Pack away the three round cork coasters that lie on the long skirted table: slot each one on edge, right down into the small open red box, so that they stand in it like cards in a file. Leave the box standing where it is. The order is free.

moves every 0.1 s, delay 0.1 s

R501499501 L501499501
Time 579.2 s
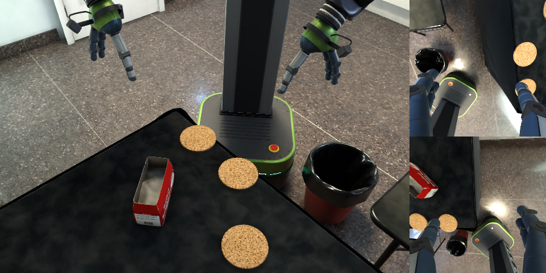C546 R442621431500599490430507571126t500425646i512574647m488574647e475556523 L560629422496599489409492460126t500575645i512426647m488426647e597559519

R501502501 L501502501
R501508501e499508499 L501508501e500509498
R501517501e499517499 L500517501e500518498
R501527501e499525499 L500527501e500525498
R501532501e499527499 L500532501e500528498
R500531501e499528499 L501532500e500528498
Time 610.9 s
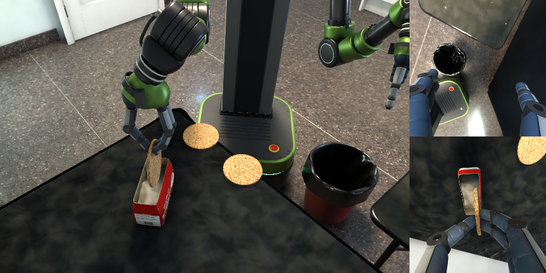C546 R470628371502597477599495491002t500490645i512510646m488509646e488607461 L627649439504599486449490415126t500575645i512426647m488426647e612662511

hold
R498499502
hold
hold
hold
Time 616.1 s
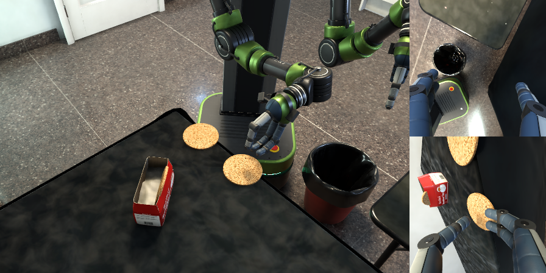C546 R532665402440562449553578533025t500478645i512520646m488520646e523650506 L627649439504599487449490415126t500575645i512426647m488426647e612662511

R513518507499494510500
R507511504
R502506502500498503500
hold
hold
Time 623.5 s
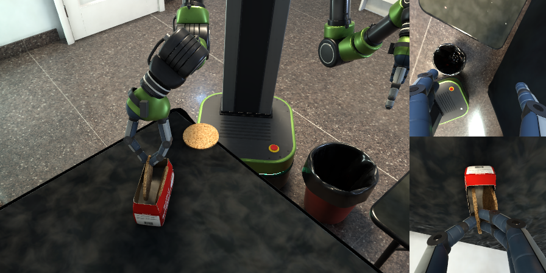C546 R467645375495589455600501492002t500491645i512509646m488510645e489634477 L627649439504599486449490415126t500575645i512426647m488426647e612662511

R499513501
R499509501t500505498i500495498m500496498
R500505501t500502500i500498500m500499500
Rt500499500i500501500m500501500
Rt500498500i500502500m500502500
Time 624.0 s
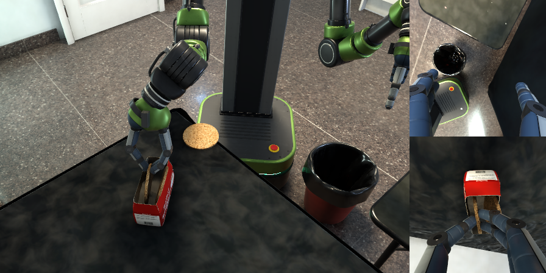C546 R467650375495589455600501492003t500490645i512509646m488511646e489635478 L627649439504599486449490415126t500575645i512426647m488426647e612662511

Rt500498500m500502500
Ri500501500
Rt500499500i500501500
R499499501t500498500i500502500
Rt500498500i500502500
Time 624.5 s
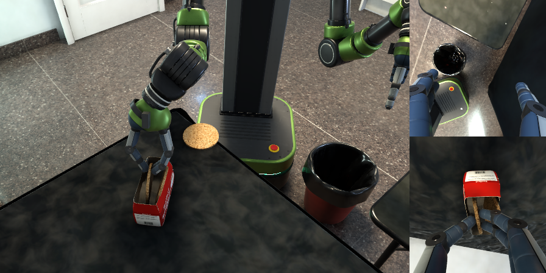C546 R467650375495589454600501492007t500488645i512511646m488513646e489635478 L627649439504599487449490415126t500575645i512426647m488426647e612662511

Rt500498500i500502500
hold
R500498501
R501497501m500501500
R504493501m500501501
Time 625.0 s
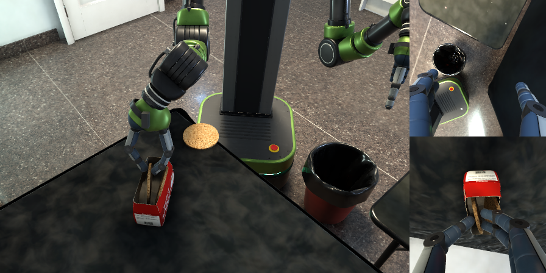C546 R467650375495589454600501492010t500486645i512513646m488513646e489635478 L627649439504599487449490415126t500575645i512426647m488426647e612662511

R506490501
R512486503500499502500
R517485507501499504500t500496500i500504500m500504500
R524487515501497508500t500493500i500507500m500506500
R530492523502496512500m500506500
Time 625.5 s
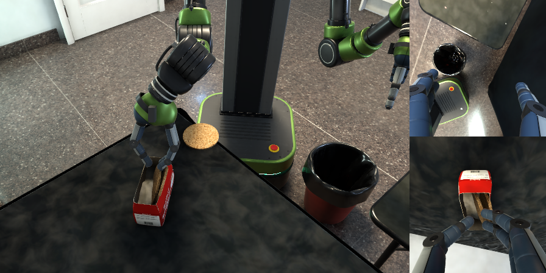C546 R472645377493589455600505493017t500483645i512516646m488516647e492635478 L627649439504599487449490415126t500575645i512426647m488426647e612662511

R536500533503494517500
R539506540504493521500
R540511546504493523500
R540515549504493524500
R538518551504493524500
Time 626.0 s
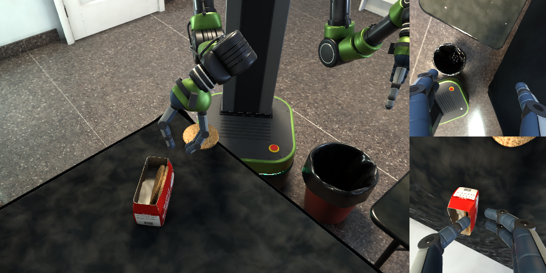C546 R487647391473586458595532503024t500479645i512520646m488520647e503645490 L627649439504599487449490415126t500575645i512426647m488426647e612662511

R538520552504492524500
R536522552505492524500
R536523552505492525500
R534525551505492525500
R533526551504492525500
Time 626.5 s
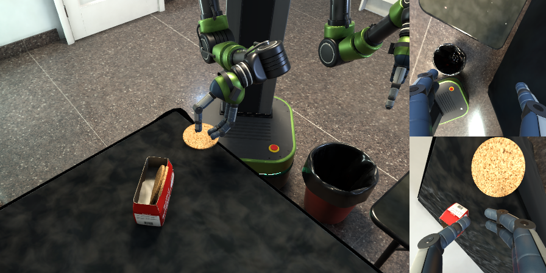C546 R502656412449576459578561516025t500479645i512520646m488520647e509656510 L627649439504599487449490415126t500575645i512426647m488426647e612662511

R529528548504492524500
R525530545504493523500
R518529538503493521500
R512527531503494518500
R506521521502495513500
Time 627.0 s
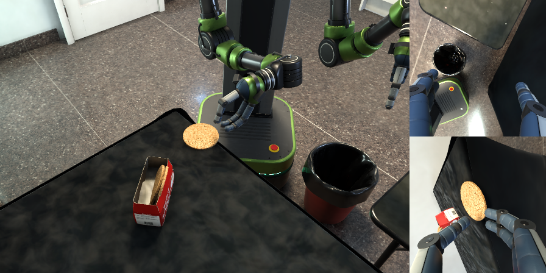C546 R511667428433559456553580527025t500479645i512520646m488520647e507662526 L627649439504599487449490415126t500575645i512426647m488426647e612662511

R502515514501497509500
hold
hold
R499501501
hold
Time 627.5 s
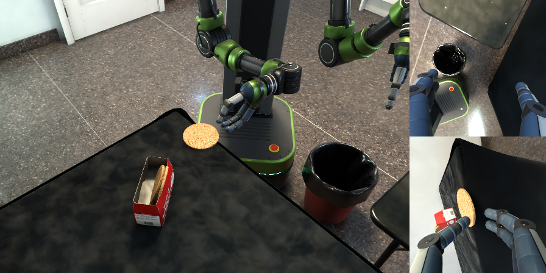C546 R512671431429554455546584529025t500479645i512520646m488520647e506663529 L627649439504599487449490415126t500575645i512426647m488426647e612662511

R499500501
hold
R499500501
R497501499
R493502497
R488503494
R485503492
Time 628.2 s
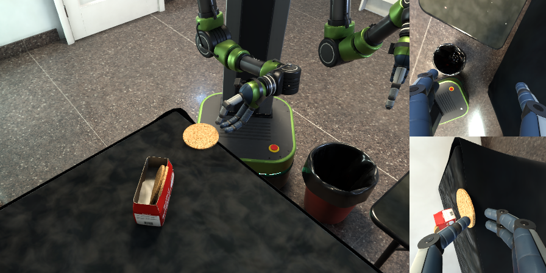C546 R510672431429554455546584529025t500479645i512520646m488520647e506663529 L627649439504599486449490415126t500575645i512426647m488426647e612662511

R484503491
R485502492t500504500i500496500m500495500
R489501494
R492500496t500504500i500496500m500495500
Rt500504500i500495500m500494500
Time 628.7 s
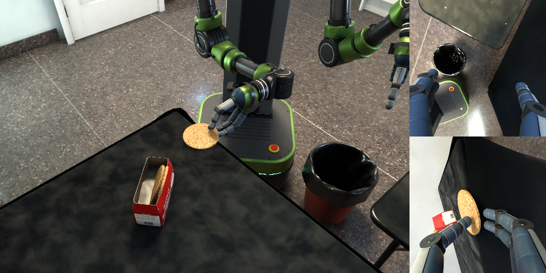C546 R505673427429554455546584529017t500482645i512517646m488516647e504663529 L627649439504599487449490415126t500575645i512426647m488426647e612662511

Rt500504500m500495500
Rt500504500i500495500m500494500
R499499500t500504500i500495500m500494500
R498499500t500504500i500495500m500494499
R498498500t500499500i500495500m500499499
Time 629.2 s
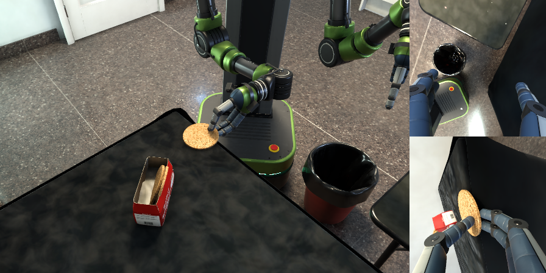C546 R505672427429554455546584529006t500487646i512511647m488510647e504663528 L627649439504599487449490415126t500575645i512426647m488426647e612662511

R499495501t500501500i500499500m500498499
R499487501t500505498i500498498m500495498
R499475500t500509497i500496498m500493498
R496464497t500509496i500495497m500492497
R490458492i500494498
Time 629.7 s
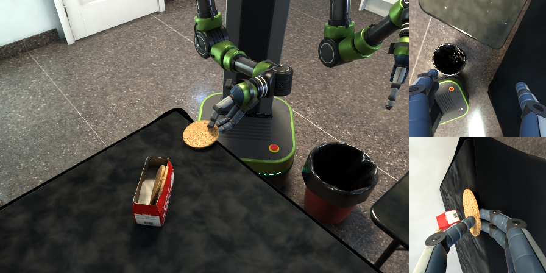C546 R504666427429555455546584529002t500489645i512510646m488508647e504663528 L627649439504599487449490415126t500575645i512426647m488426647e612662511

R485460488
R483469487
R486480489500500500500
hold
hold
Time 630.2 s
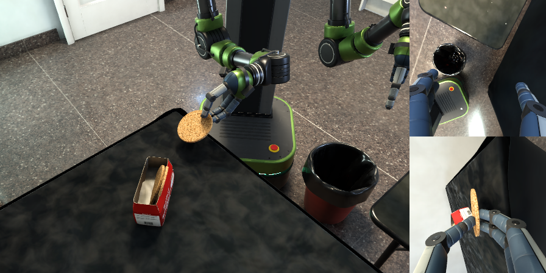C546 R499655422429555455546584529002t500489644i512509646m488507646e505662524 L627649439504599487449490415126t500575645i512426647m488426647e612662511

hold
R499499501
hold
R499499501
R498497499500501499500
R497494497500502497500
R495487493501503494500
R492480488502505490500
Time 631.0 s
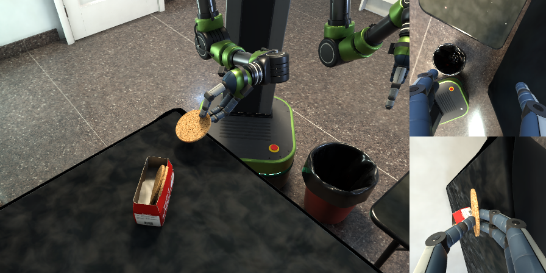C546 R499654421430556456548583529002t500489644i512509646m488507646e505661522 L627649439504599486449490415126t500575645i512426647m488426647e612662511

R488471482502507486500
R485464475503508482500
R482461470503509480500
R480459467503509478500
R478460464503510477500
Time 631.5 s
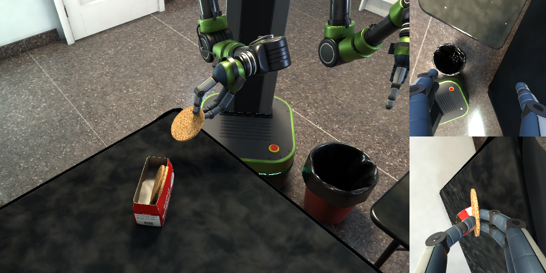C546 R494643413439571465567570526002t500489644i512509646m488507646e509654505 L627649439504599486449490415126t500575645i512426647m488426647e612662511

R476462462503510477500
R475464460503510477500
R474467459503510477500
R473469458503510477500
R472472457503510477500
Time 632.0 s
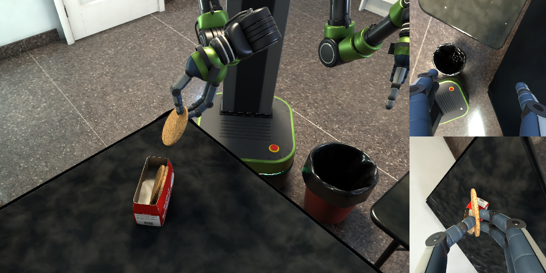C546 R485629397461589475588544517002t500489644i512509646m488507646e505635480 L627649439504599486449490415126t500575645i512426647m488426647e612662511

R471476457503510477500
R470480456503509477500
R470486458503509478500
R471492461502509478500
R475498469502509481500
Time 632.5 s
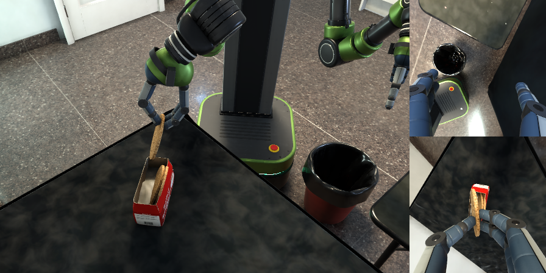C546 R474621379487598484599514505002t500489644i512509646m488507646e494611463 L627649439504599486449490415126t500575645i512426647m488426647e612662511

R480502476501508484500
R486505485501506488500
R491505491500504492500
R495503496500502495500
R498502499
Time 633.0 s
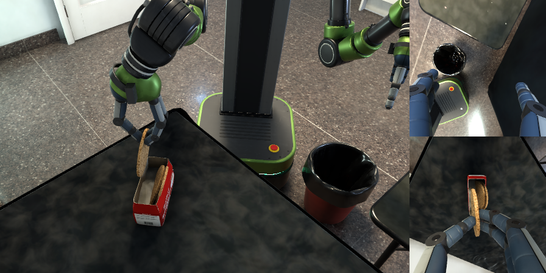C546 R467623371504599486600495496002t500489644i512509646m488507646e486600458 L627649439504599486449490415126t500575645i512426647m488426647e612662511

hold
hold
hold
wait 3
R500499502i500494497m500495498
hold
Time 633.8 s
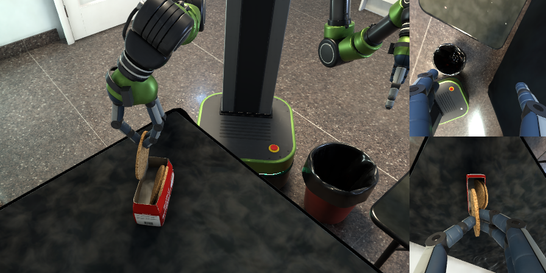C546 R467623371506599486600494496002t500489644i512509646m488507646e486599458 L627649439504599487449490415126t500575645i512426647m488426647e612662511

hold
hold
R500501502
R499505502499501499500
R497513502
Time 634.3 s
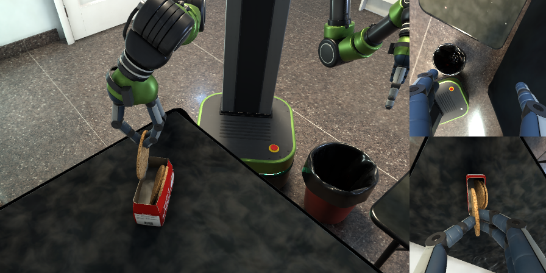C546 R467624371506599486600494496002t500489644i512508645m488507646e486600458 L627649439504599486449490415126t500575645i512426647m488426647e612662511

R496521501498501498500
R495529501499501498500
R496534501499501498500
R496538502
R497540502
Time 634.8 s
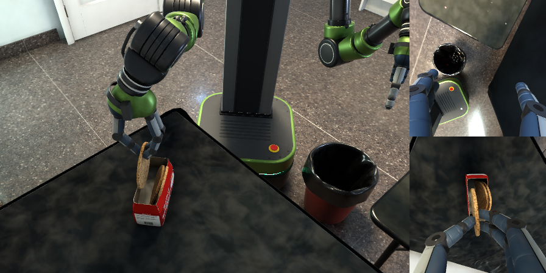C546 R466635371508598484599491494002t500489644i512508645m488507646e485606460 L627649439504599487449490415126t500575645i512426647m488426647e612662511

R497537502
R498532502
R498525502
R499520502
R499514502
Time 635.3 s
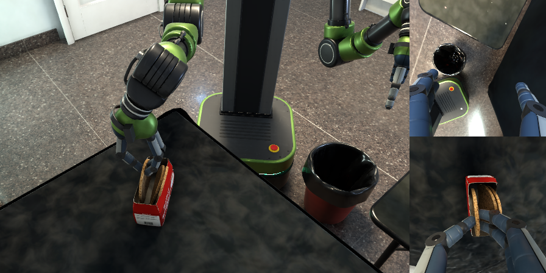C546 R465647371508598484599491494002t500489644i512508645m488507646e484612463 L627649439504599486449490415126t500575645i512426647m488426647e612662511

R499509502t500505498i500496499m500496499
R499504501t500502500i500499500m500499500
R499502501t500499500i500501500m500501500
Rt500498500i500502500m500502500
hold
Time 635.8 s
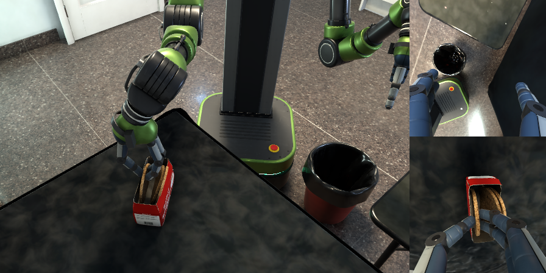C546 R465650371508598484599491494005t500488645i512510646m488509647e484613463 L627649439504599486449490415126t500575645i512426647m488426647e612662511

R500500501t500499500
Rt500499500
Ri500502500m500504500
hold
hold
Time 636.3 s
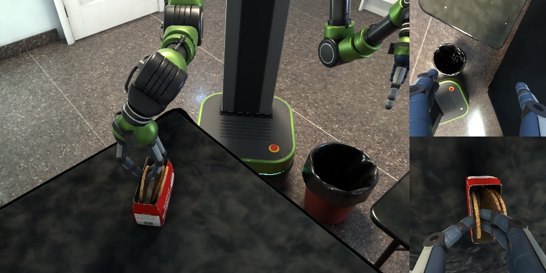C546 R465650371508598484599491494009t500486645i512512646m488512647e484613463 L627649439504599487449490415126t500575645i512426647m488426647e612662511

R500497501t500499501i500502501
R501496501
R504492501
R506489501499500500500t500496500i500505500m500504500
R508484500497500500500t500488500i500513500m500513500
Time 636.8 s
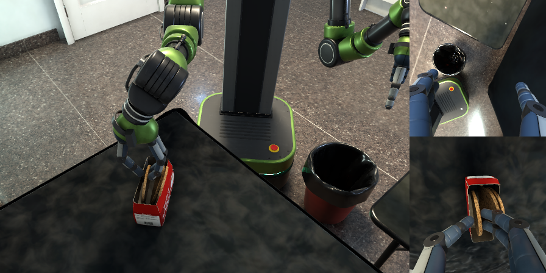C546 R466649371508598484599491494012t500485646i512514647m488514647e485612463 L627649439504599487449490415126t500575645i512426647m488426647e612662511

R509482501495500500500t500480500i500521500m500520500
R508480503491500500500t500480500i500521500m500521500
R507479507487500500500
R505478513482500500500
R504478521479500500500t500497500
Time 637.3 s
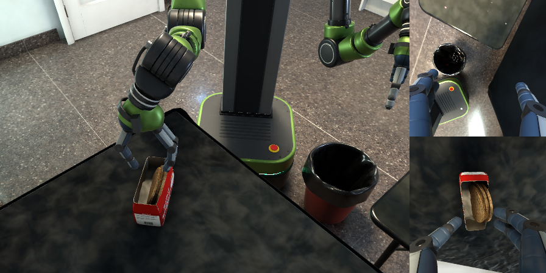C546 R469641372508595471599491495058t500462646i512537647m488537647e486620467 L627649439504599487449490415126t500575645i512426647m488426647e612662511

R504477531477500501500
R504477540477500501500
R505476548478499501500
R505477554479499500500
R505480554482499500500
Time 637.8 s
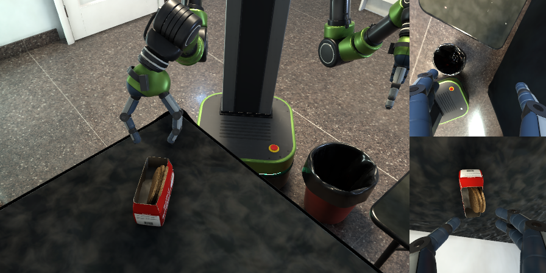C546 R471631386506582443600491499060t500461646i512538647m488538647e488640483 L627649439504599487449490415126t500575645i512426647m488426647e612662511

R504483549485499500500
R503488538489499500500
R502492526493500500500
R501496515
hold
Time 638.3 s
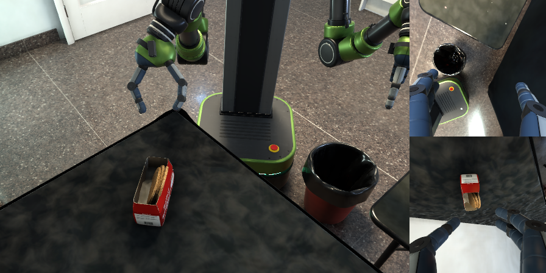C546 R473626400506572431600492501060t500461646i512538647m488538647e489650495 L627649439504599487449490415126t500575645i512426647m488426647e612662511

hold
hold
hold
hold
hold
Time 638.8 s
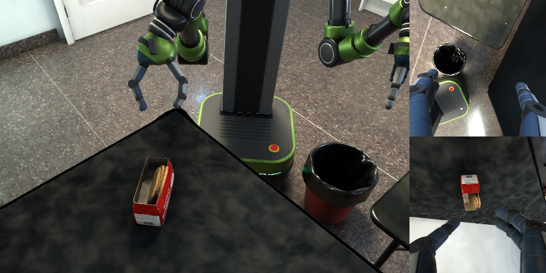C546 R473626401506572431600492500060t500461646i512538647m488538647e489650495 L627649439504599486449490415126t500575645i512426647m488426647e612662511

hold
hold
hold
hold
hold
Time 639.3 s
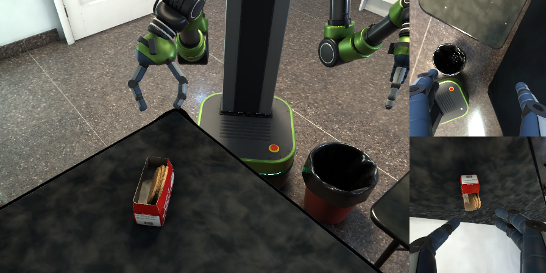C546 R473626401506572431600492500060t500461646i512538647m488538647e489650495 L627649439504599486449490415126t500575645i512426647m488426647e612662511

done
